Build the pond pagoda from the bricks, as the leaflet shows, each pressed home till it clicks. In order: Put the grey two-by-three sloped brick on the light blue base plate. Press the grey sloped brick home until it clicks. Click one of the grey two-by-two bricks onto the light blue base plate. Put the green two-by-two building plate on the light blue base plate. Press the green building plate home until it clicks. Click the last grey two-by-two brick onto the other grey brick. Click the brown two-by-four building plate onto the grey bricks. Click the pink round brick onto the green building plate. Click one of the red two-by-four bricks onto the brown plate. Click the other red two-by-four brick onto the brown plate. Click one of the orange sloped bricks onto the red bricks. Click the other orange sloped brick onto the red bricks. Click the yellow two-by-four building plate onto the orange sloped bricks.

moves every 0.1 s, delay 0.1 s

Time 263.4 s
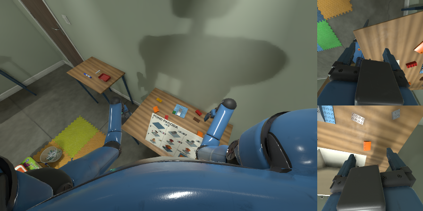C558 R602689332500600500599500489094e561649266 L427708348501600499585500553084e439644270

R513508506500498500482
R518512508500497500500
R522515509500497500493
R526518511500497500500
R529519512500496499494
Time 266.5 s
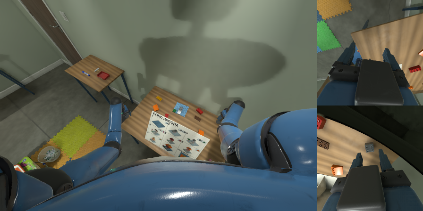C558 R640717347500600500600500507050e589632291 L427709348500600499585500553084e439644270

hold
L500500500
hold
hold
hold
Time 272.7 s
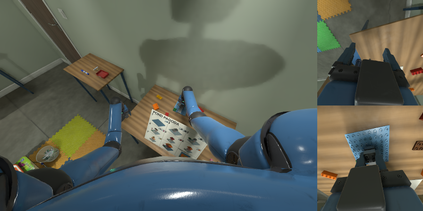C558 R555719382500600500588500453031e553632307 L427708348500600499585500553084e439644270

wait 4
R500500500
R500501500
hold
hold
R500500500
R500501500
R500501500
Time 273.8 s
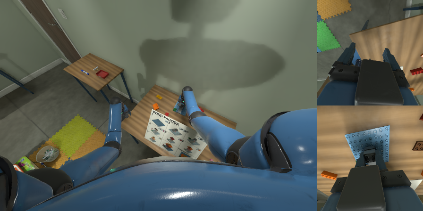C558 R555719382500600500588500453031e553631308 L427708348500600499585500553084e439644270

R500501500
R500501500
R500502500
hold
hold
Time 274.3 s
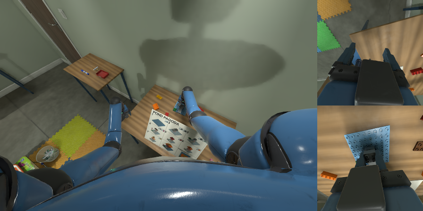C558 R555720383500600500588500453031e553631308 L427708349500600500585500553084e439644270

L500500500
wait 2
R500503499
R501504499
R501506499
R500507499
R500508499
R500508499
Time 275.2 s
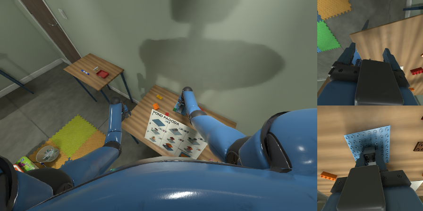C558 R556720383500600501588500453031e553630309 L427708349501600500585500553084e439644270

R501510499
R501511499
hold
hold
hold
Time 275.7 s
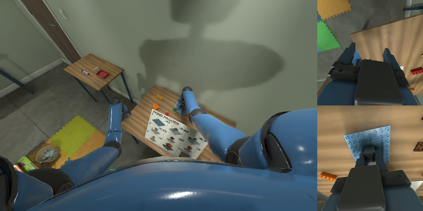C558 R556721384500600500588500453031e554629312 L427708349501600500585500553084e440644271

hold
hold
R500508499
R500506500
R500504500
R501502499
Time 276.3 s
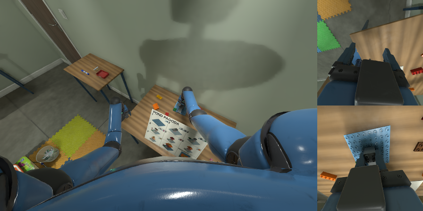C558 R556720383500600500588500453031e553630310 L427707349501600500585500553084e439644271

R500501498
R500500498500500500521
hold
hold
hold
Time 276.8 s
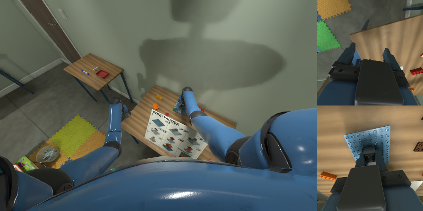C558 R555720382500600500588500453033e553631308 L427708348500600499585500553084e439644270

hold
hold
hold
hold
R500497500 L500497500
R500490500e500490502 L500491500e500492500
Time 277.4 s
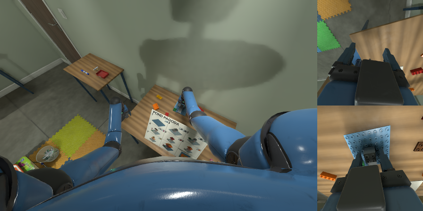C558 R555720382500600500588500453052e553631308 L427707348500600499585500553084e439644270

R500483500e500480502 L500483500e500482500
R500477500500500500500e500477501 L500478499e500478500
R500477499e500479500 L500477499e500479500
R500480499e500479501 L500480499e500479500
R500487499e500483502 L500487500e500485500
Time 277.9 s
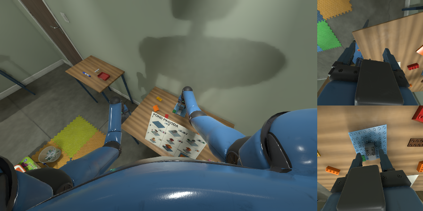C558 R555720383500600500588500453052e553631308 L427707348500600500585500553084e439644270

hold
hold
R500500501
hold
hold
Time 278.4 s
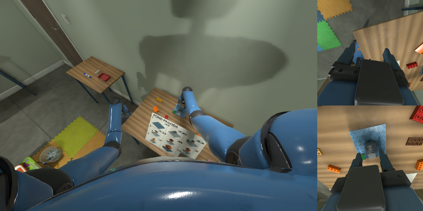C558 R555720382500600500588500453052e553630308 L427708348500600499585500553084e439644270

R503499497500500500505
R506500495500501500510
R512501492500502500500
R518501489500502500511
R524502485500503500500
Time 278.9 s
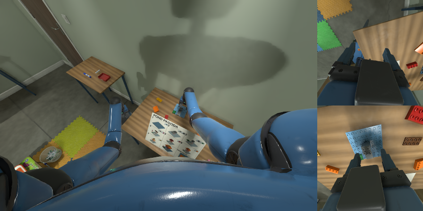C558 R559721380500600500588500452067e554632306 L427708348501600499585500553084e439644270

R529502482500504500505
R532503480500505500500
R533504479500505500505
R533506478500505500500
R532509478500504499503
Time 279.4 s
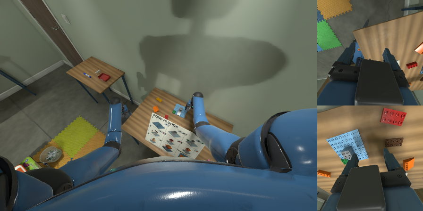C558 R574722371499600500584501445077e560639296 L427708348501600500585500553084e439644270

R530512479500504499500
R527514481500504500500
R522514483499504500500
R516511487
R511507492500501499500
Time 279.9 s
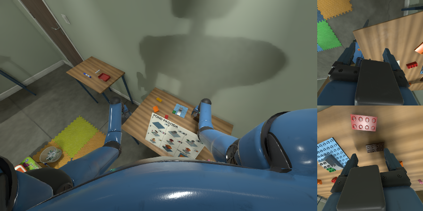C558 R590729359500600500579500439080e565641289 L427707348500600500585500553084e439644270

R507504495
R503501497500501500500
R500500499
hold
hold
hold
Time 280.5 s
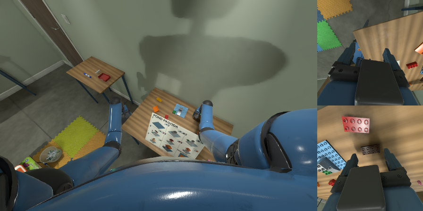C558 R593731357500600500578500438080e566642288 L427708348500600499585500553084e439644270

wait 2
R501504499
R501508499
R501514499
R501519499
R500517499
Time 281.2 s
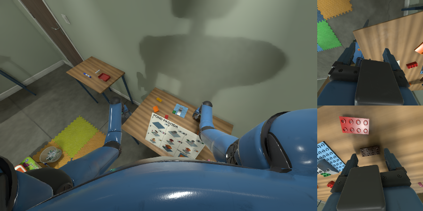C558 R593735357500600500578500438080e567641290 L427708348500600500585500553084e439644270

R500510500
R500505500
hold
hold
R500499499500500500470
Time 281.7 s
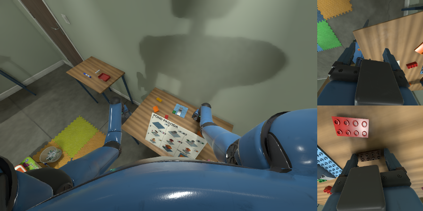C558 R593740357500600500578500438080e568638294 L427708348500600499585500553084e439644270

hold
hold
hold
hold
hold
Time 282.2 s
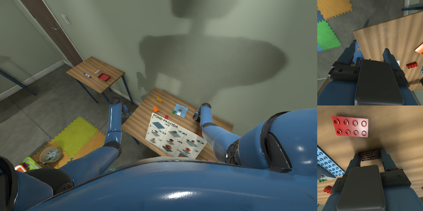C558 R593740357500600500578500438063e568638294 L427708348500600499585500553084e439644270

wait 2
R500497500
R500493500
R500487500
R499480500
R494475503500499500500
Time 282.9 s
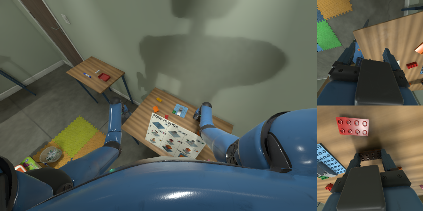C558 R593736357500600500578500438063e567640291 L427708348500600499585500553084e439644270

R488473508500497500500
R478476514500493500500
R469481519500491500500 L500500500
R464485522500491500500
R463487524500492501500
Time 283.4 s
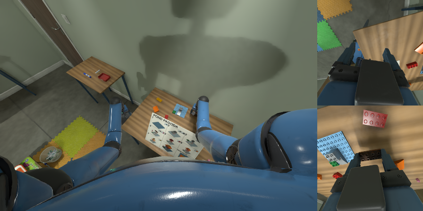C558 R582723364501600500584500446063e562642289 L427708348500600500585500553084e439644270

R464491524500494501500
R465495524500496500500
R468498523500497500500
R471500521
R476500517
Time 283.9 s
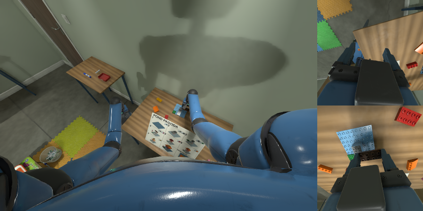C558 R565720376501600500589499454063e556637300 L427708348500600500585500553084e439644270

R482500514
R488500509
R493499505
hold
hold
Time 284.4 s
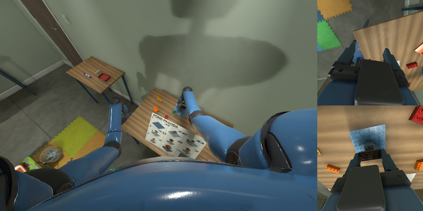C558 R556720382500600500589500454063e553631308 L427708348500600499585500553084e439644270

R500500500
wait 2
R500500500 L500500500
R500504499e500506499 L500505500e500505500
R500511499e500513499 L500512500e500512500
R500516500e500517499 L500515499e500517500
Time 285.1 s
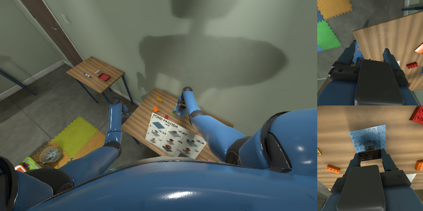C558 R556720382500600500589500454063e553630309 L427708348500600500585500553084e439644270

R500514501e500515500 L500512500e500515500
L500507500
hold
hold
hold
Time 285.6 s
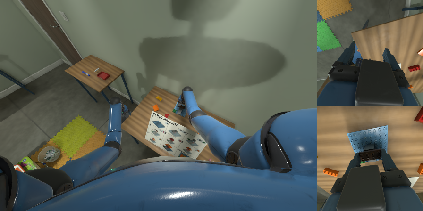C558 R556720382500600500589500454063e553630308 L427708348500600499585500553084e439644269

hold
R500501499500501500500
R499501499
R499501499
R500501500
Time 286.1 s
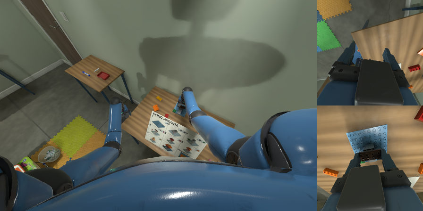C558 R555721382500600500589500453063e553631308 L427708348500600499585500553084e439644270

hold
R500500500 L500499500
R500501499
hold
R500501500
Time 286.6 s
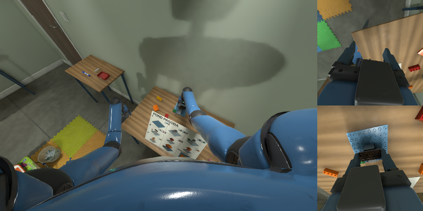C558 R555721382500600500589500453063e553630309 L427708348500600499585500553084e439644270

R500502500
hold
R500502499
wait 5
R500503499
R500504499
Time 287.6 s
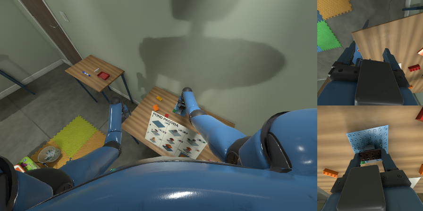C558 R556722382500600500589500454063e553630309 L427708348500600500585500553084e439644270

R500506499
R500507499
R500508499
R500508499
R500510499
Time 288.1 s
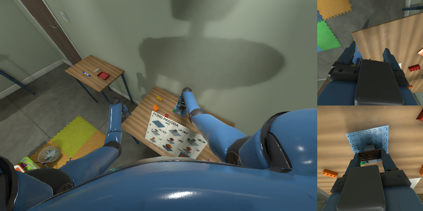C558 R556723383500600500589500454063e553629311 L427708349501600500585500553084e439644270

R500511499
hold
hold
hold
hold
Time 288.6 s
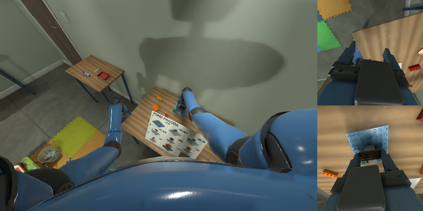C558 R556723384500600500589500454063e554628313 L427707349501600500585500553084e439644271

hold
R500508499
R500506499
R500504499
R500502499
R500501499
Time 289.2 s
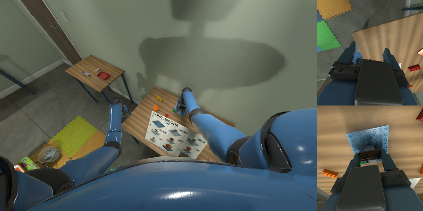C558 R556722383500600500589500453063e553629311 L427707349500600500585500553084e439644270

R500500499500500500515
hold
hold
hold
hold
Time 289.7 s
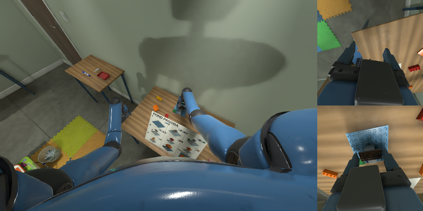C558 R555723382500600500589500453078e553630309 L427707348500600499585500553084e439644270

hold
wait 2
R500497500
R500492500
R500485500
R502478498
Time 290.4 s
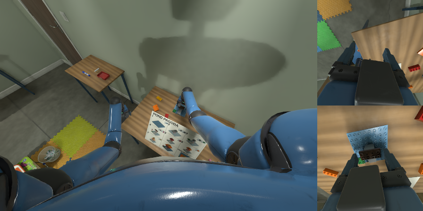C558 R555720382500600500589500453078e553631308 L427708348500600499585500553084e439644270

R509475491500501500500
R518474483500502501500
R526476474500503501500
R532478468499503500497
R536482464499503500507
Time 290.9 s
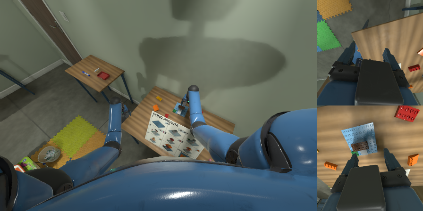C558 R564707373500600501587501451078e555639296 L427708348501600499585500553084e439644270

R537485463500504500490
R537490461499504499504
R538494460499504499490
R538498460499504500500
R537500460499504500495
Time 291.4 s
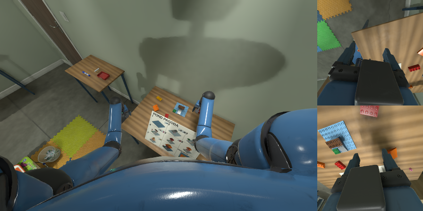C558 R582701355500600500584500445068e559646278 L427708348501600499585500553084e439644270

R537500459500504499500
R538500460500504499488
R537500460499503500500
R536500460499503500496
R535501459499504499500
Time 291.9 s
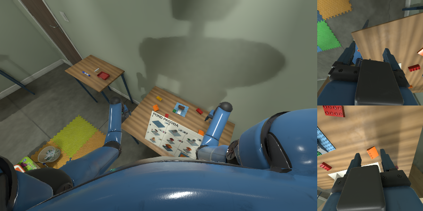C558 R603700333499600500580501440059e561649266 L427708348501600500585500553084e439644270

R533502458500504499496
R526505454500504500500
R517508450499505500496
R506511448499505499500
R498514448499504499496
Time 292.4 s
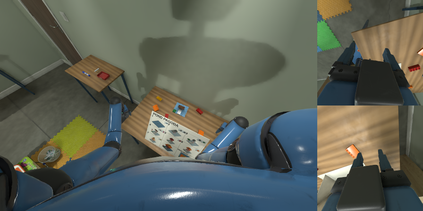C558 R618702309499600500575501433047e558651257 L427708348500600499585500553084e439644270

R493515449500504499500
R489516450500504499497
R487517458499504500500
R491511477
R497504493
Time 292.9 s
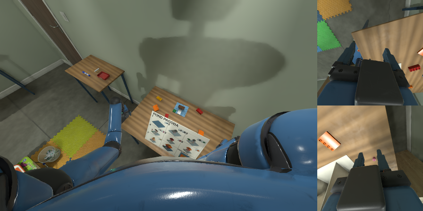C558 R613711281499600500569501427040e543651247 L427708348501600500585500553084e439644270

hold
hold
hold
R499500499500501500496
R498501498499502501500
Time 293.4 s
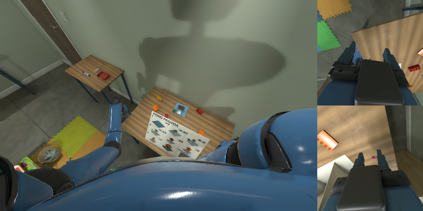C558 R613712281500600500569500427040e541650246 L427708348500600499585500553084e439644270

R497503496498504503500
R496505494497506504506
R494507492495508506500
R492509490494510507500
R490511488495512507500
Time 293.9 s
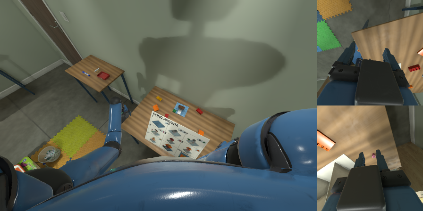C558 R611714278493600495562500421036e543651247 L427708348500600500585500553084e439644270

R488512487495513508500
R486514486495512508500
R485516485496511507500
R485515487497510506500
R488511489498508504500
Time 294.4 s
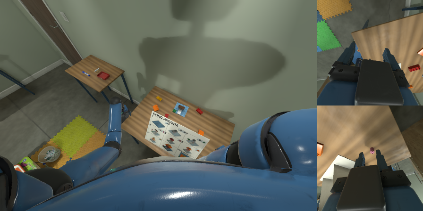C558 R603722270476596489541500409036e544651248 L427708348500600500585500553084e439644270

R492507492498505503500
R495504496499503502500
R498502499
R499501499
hold
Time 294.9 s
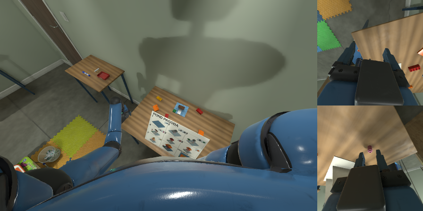C558 R600725267471595489534500406036e543651248 L427708348500600500585500553084e439644270

hold
hold
R500502500
R500506500500500500496
R500511500
R499513500500500500492
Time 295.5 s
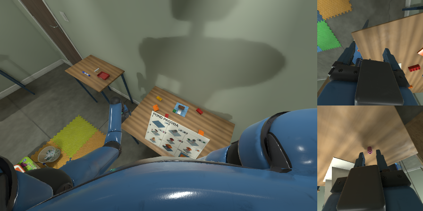C558 R600727267471595489534500406036e543651248 L427708348500600500585500553084e439644270

R499511500
R500507500
R501503500
R500501500
hold
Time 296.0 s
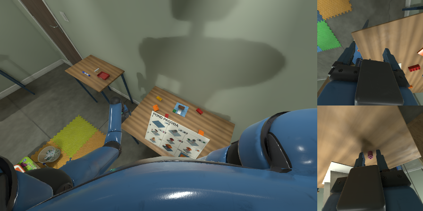C558 R600732267471595489534500406030e545651249 L427708348500600500585500553084e439644270

R500500500500500500496
hold
R500499500500500500496
hold
R500500500500500500487
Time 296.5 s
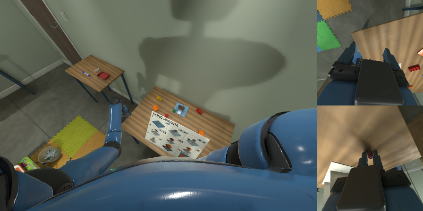C558 R600731267471595489534500406020e545651249 L427708348500600500585500553084e439644270

hold
hold
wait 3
R500497500
R501492500
R504486502
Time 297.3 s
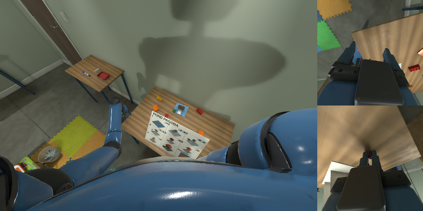C558 R600731267471595489534500406014e544651248 L427708348500600500585500553084e439644270

R508482506
R514481516
R520481525
R525483532
R527484537
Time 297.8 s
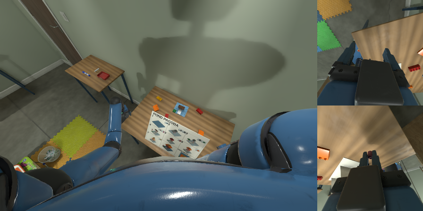C558 R607721276472595489534499406014e550651250 L427708348501600500585500553084e439644270

R524485541
R519486543
R512487545
R506488548
R501489549
